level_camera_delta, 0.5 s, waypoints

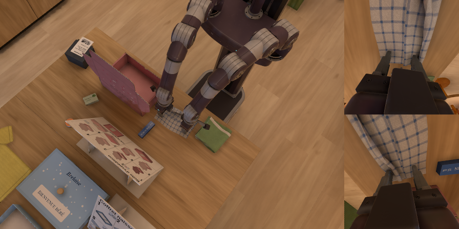R 9 1341 551, 2 100 2, -63 3 -78, 57. L 134 1341 460, 1 100 2, 63 -2 78, 56. Base. Camera 1355, 3 93 37, 100 -4 0

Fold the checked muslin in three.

R502502503501500500497 L502502502501500499499 B500500500
